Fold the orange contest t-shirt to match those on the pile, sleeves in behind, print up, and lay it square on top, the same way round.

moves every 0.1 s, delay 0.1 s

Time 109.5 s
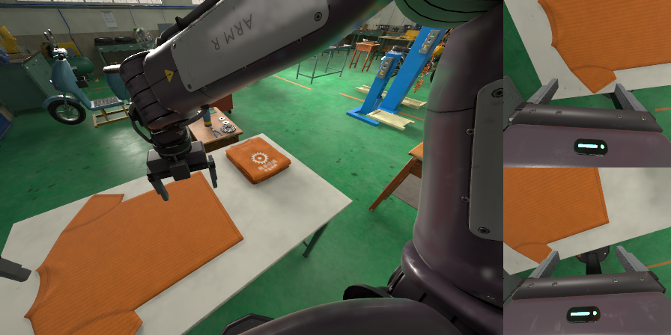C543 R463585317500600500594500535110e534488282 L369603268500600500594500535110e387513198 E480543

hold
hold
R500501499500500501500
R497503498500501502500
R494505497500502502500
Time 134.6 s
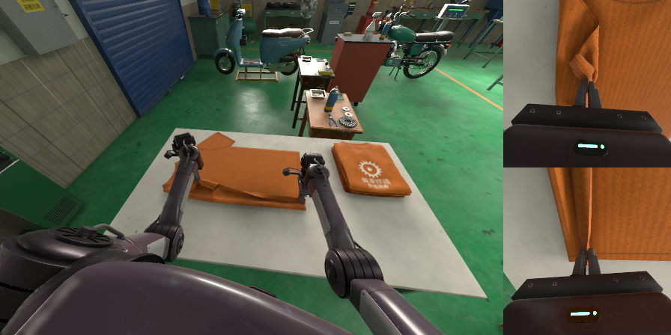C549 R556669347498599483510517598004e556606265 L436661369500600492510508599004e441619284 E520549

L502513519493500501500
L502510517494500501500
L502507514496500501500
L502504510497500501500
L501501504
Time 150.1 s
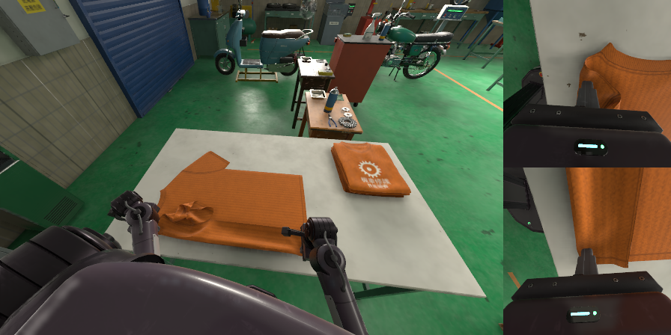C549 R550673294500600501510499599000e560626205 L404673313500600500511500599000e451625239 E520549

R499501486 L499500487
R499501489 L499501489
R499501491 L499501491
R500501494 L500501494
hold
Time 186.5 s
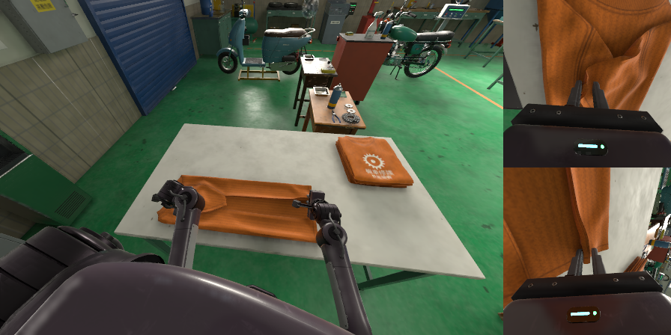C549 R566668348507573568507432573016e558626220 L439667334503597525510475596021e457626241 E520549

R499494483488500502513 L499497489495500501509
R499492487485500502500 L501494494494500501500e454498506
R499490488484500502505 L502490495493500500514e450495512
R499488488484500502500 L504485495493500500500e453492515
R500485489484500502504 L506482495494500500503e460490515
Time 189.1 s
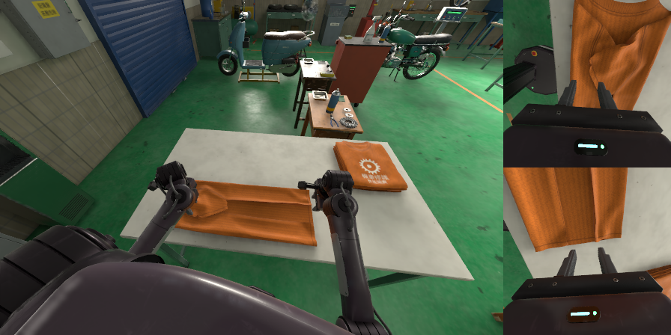C549 R566654335502598521510479597041e559623236 L443650327501600504511496599041e419620248 E520549

R501479498e500479501 L501479499e501480502
R500479499e500479501 L500478499e501480502
R500480499e500479501 L500479498e501480502
R501483499e499480500 L501483498e502481501
R501490498e499484500 L501490499e504486500
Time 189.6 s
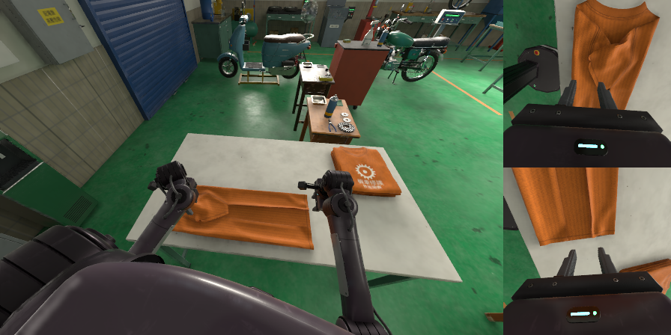C549 R566654335502598521510479597041e559624235 L443650327501600504511496599041e419620248 E520549

Le503494500
hold
hold
hold
hold
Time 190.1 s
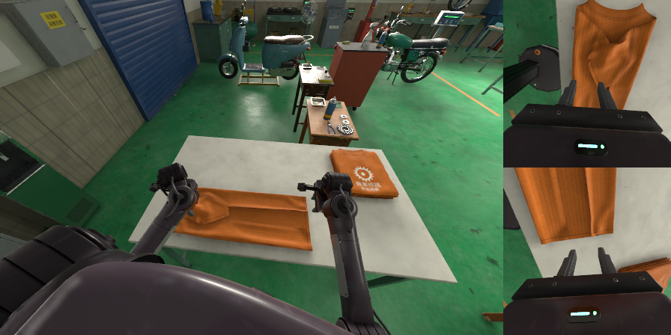C549 R566656334502598521510479597041e559624235 L443652327501600504511496599041e420620248 E520549

L500499498 B501500496
B503502485
B507503469
R501500500 B511505454
B514506442
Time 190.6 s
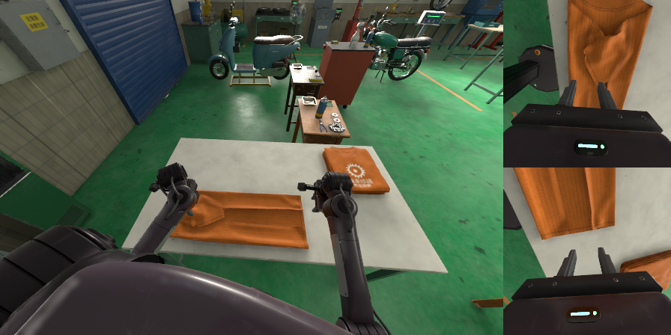C549 R566656335502598521510479597041e559624236 L443652328501600504511496599041e420620247 E520549

B516506435
B516506432
B515506433
B514506438
B512505448
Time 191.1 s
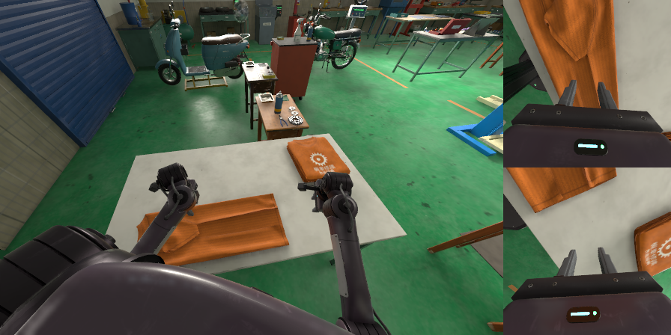C549 R566656334502598521510479597041e558624235 L443652327501600503511497599041e419620245 E520549

B509504461
B506502476
hold
hold
hold
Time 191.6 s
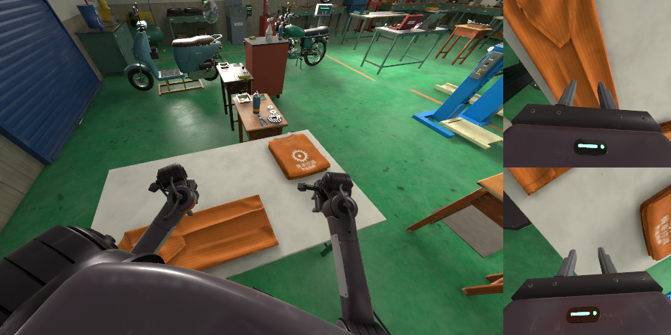C549 R565656334502598521510479597041e559624234 L443652327501600503511497599041e420620247 E520549

hold
hold
hold
hold
hold
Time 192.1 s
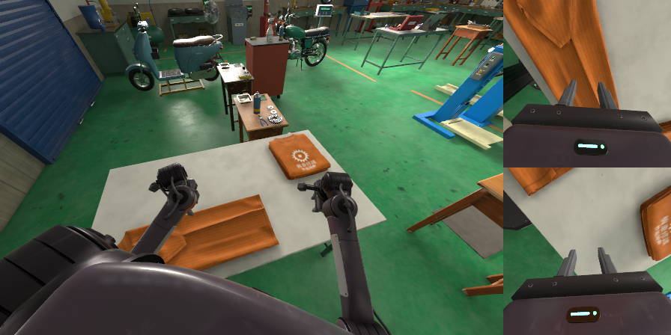C549 R566656335502598521510479597041e559624235 L443652327501600504511496599041e420620248 E520549

hold
hold
R498500497500502501500 L505500502500503500500
R496501496500505501500 L511502506500505500500
R494501496500507501500 L514502509500506500500
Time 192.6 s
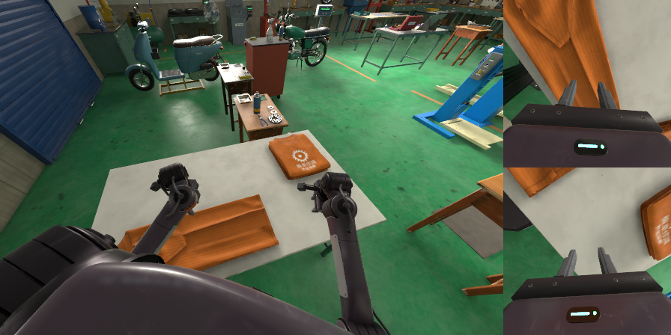C549 R565656334502598521512479597041e559624235 L445653328501600503514497599041e421620249 E520549

R494502495499508502500 L516502510500508500500
R493502493499509502500 L518503511500509500500
R491503493500510502500 L519504512500510500500
R490504493500511503500 L521505512500511501500
R490504492499512503500 L522506513500512501500
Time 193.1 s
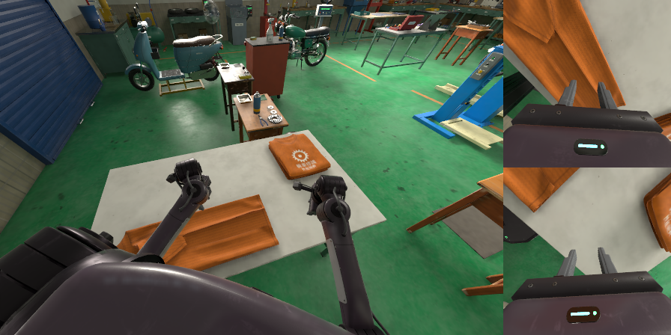C549 R561658331502598519529481594041e559624233 L454655335501600502530497595041e426622255 E520549

R489505492499513503500 L523506515500513500500
R489506492499513503500 L525507516500514500500
R488507491499514504500 L525508516500515500500
R487508491499515504500 L526509516500515500500
R487508491499516503500 L527509515500516500500
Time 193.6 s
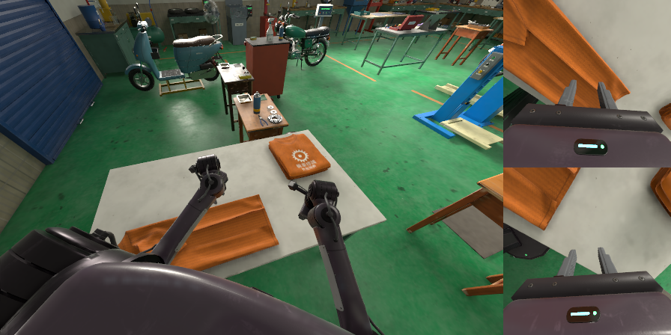C549 R554661327500599517554486583041e559625230 L466660344501600501554499584041e435624264 E520549

R487509491499516503500 L526510515501517500500
R486510491499517504500 L526511515501517500500
R485511491499517505500 L527512514500518500500
R485512491499518504500 L526513513500518500500
R486512491499518504500 L525513512500518500500
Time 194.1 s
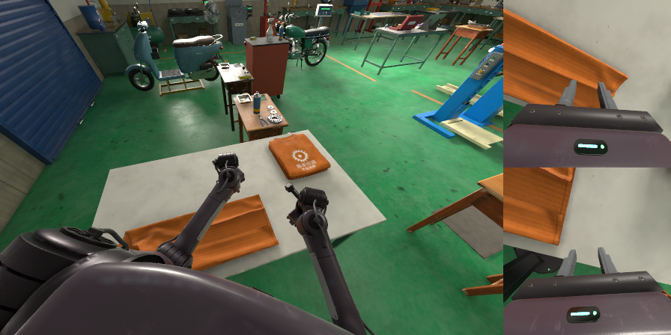C549 R546667323498599515578492562041e557626227 L481666353500600501578499562041e448624271 E520549

R486513491499518504500 L525513511500518500500
R486512492499517504500 L523513509500517500500
R491507495499510503500 L514508505500511500500
hold
Re500500497 L500498499501500500500
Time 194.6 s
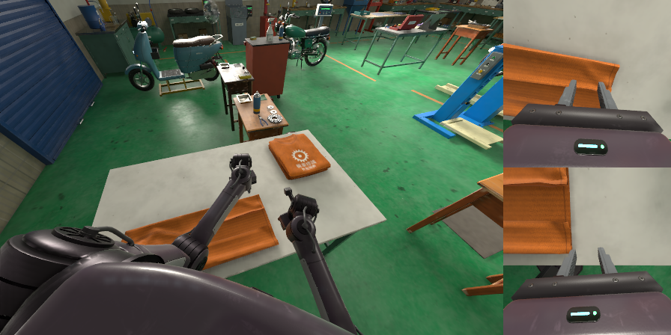C549 R540673320496599514592498539041e554626225 L491673358500600500592500539041e458622276 E520549

hold
hold
hold
hold
L501500499
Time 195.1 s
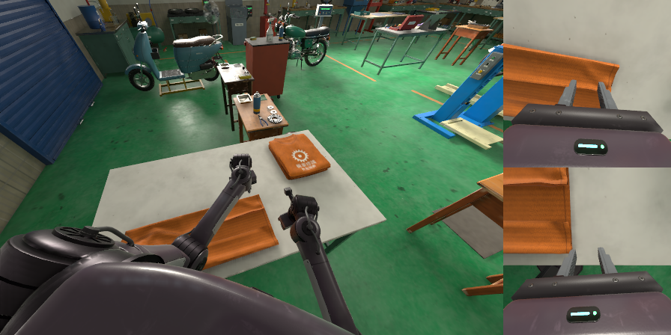C549 R540673320496599514592498539041e554626223 L491673358500600500592500539041e458622276 E520549

R495504497499504501500 L508505502500504500500
R489510494499508502500e498501496 L517511505500508501500
R485515492498507502500e497501495 L522515506499507502500
R484517490497503502500e496500498 L523516506499503503500
R484518491497500502500 L522517506500501503500
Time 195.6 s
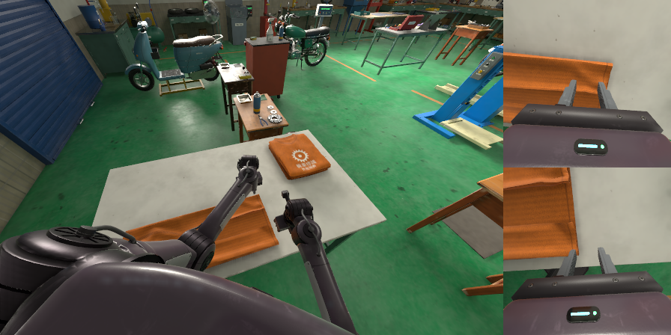C549 R535678318495599511595501531041e553626222 L499678361498600499595502531041e463621279 E520549

R485518492498500502500 L520517505500500503500
R486518493498500502500 L517517504499500503500
R488517494497500502500 L514516503499500502500
R492516495 L509515502500500502500
R495515497498500501500 L506514500500500502500
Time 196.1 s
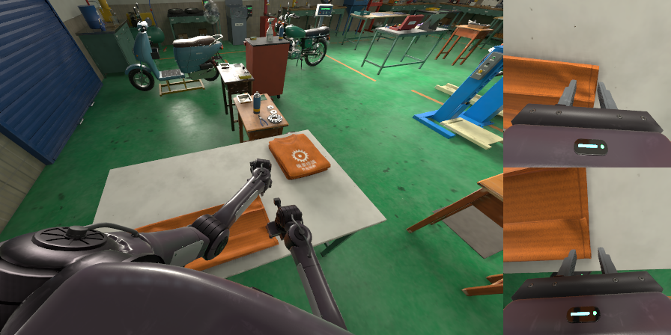C549 R527688314492599506595506531041e550626222 L508688364492600497595508531041e472614287 E520549

R497513497497500501500 L503513499
R498512498497500501500 L501512499
R500511498497500500500 L500511500
R500510499 L500510499
R499509499498500500500 L500508499
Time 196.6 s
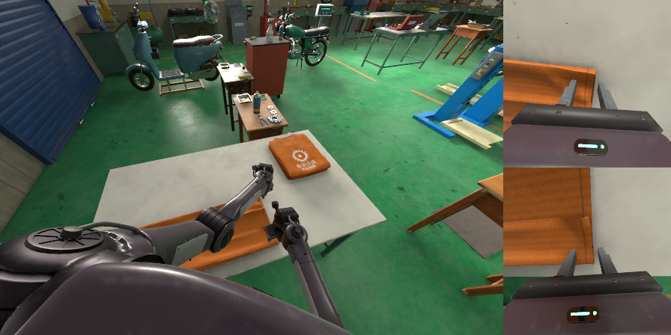C549 R526695313491600501595508531041e548625225 L509696364491600497595510531041e476611290 E520549

R499508499498500500500 L500507499
R500507499498499500500 L500506498
R500506499 L500505498
R500503499 L500503499
L500502499500500500503
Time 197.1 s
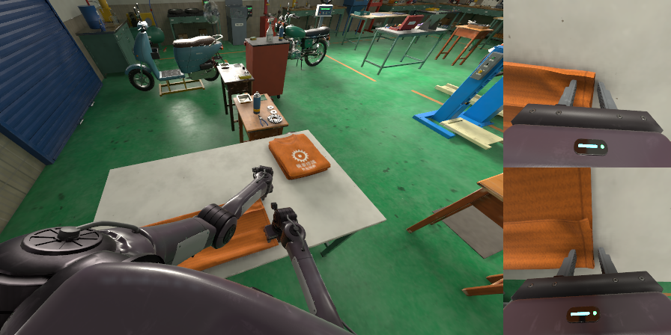C549 R526699314491600498595509531041e548625228 L510699365491600497595510531040e477609293 E520549

hold
hold
hold
hold
R498502499499500501495 L499502499500500500495
L498502498
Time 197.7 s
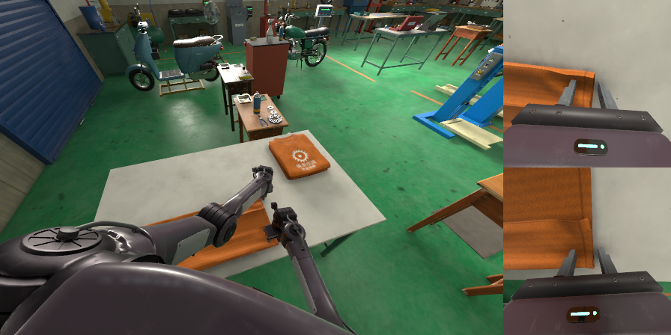C549 R526699314491600498595509531041e548625229 L510699365491600497595510531041e478608294 E520549

R497502498500500500500e503500502 L498502498
Re506500502
R499502499500500501493
R498502498500500502500 L497502498500500502493
R498502497499500502500 L495502497500499503500
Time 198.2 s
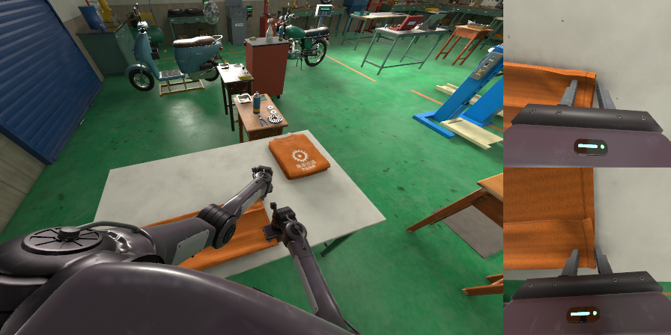C549 R525699314491600497595510531030e549625229 L509699365491600497595509531037e477609293 E520549

R497502498e501500504
Re504500504 L495502497499500501500
R498502498500500501494 L495502498499500501494
R497502497500500502500e501499503 L495502497
R496502497499500503494 L494502497499500503494
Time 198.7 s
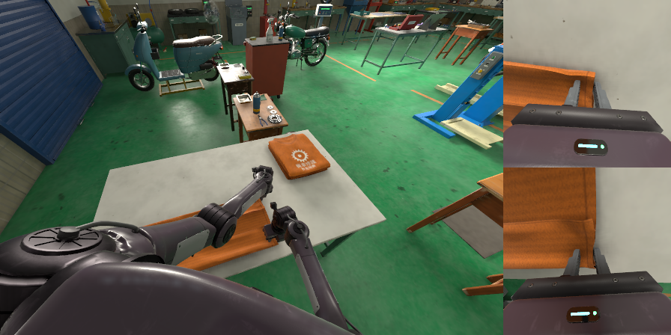C549 R525699314489599497594511531025e549625230 L509699364489599496594512531025e477609293 E520549

R496502497499500503500 L494502497499500504500
R497502497499500503500 L495502497499500503500
R497502497e500499505 L495502497
Re504499507
R497503497499499501493 L495502497500500501496
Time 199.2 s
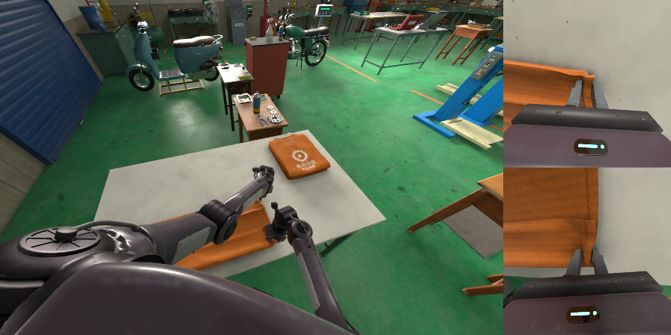C549 R524699313485599496594516530020e548625230 L508699364485599495594515531020e478607294 E520549

L494502497500500502500
R496502497499500502486 L494502497499500503492
R496502497e500499504 L493502496499500503492
R496503497499500502500e503499505 L494502496499500502495
L495502497499500501495
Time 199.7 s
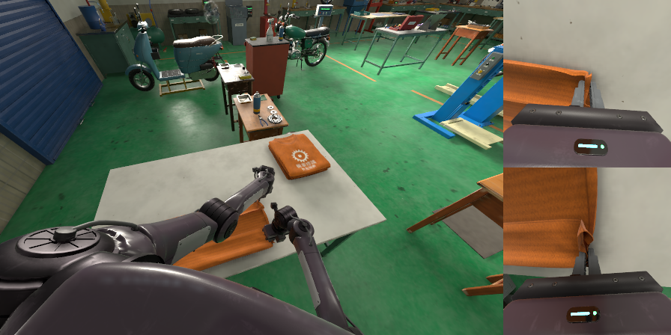C549 R523699313483598495593518531004e549624232 L507699364483598495593518531010e478606295 E520549

L495502497500500500495
hold
hold
hold
hold
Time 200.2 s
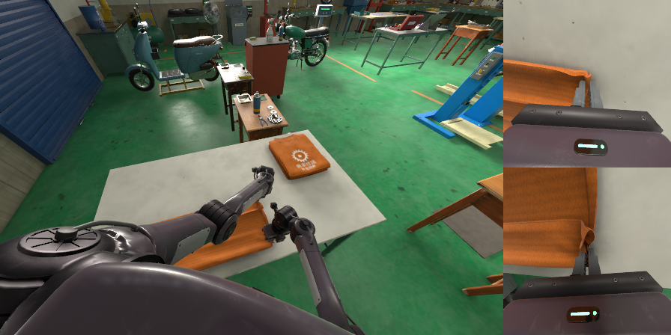C549 R522699313481598494593519531004e549624232 L506699364482598495593518530007e478607295 E520549

hold
hold
R498498497501500499500 L496498497
R497494497 L495494497501500500500
R496489497502500498500 L495488497503500499500
R496485497503501498500 L495484497503500499500
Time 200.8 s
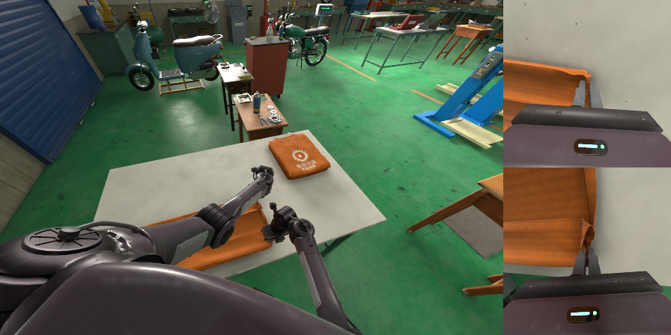C549 R521697312482598495593518531004e549624230 L505698363482598496593518531007e476609292 E520549

R496483496504501498500 L494482496503500498500
R495482497504500498500 L494481497504500498500
R494480497504500498500 L493480497504500498500
R492478497504500498500 L492478497504500498500
R491476497505500498500 L491476496505500498500
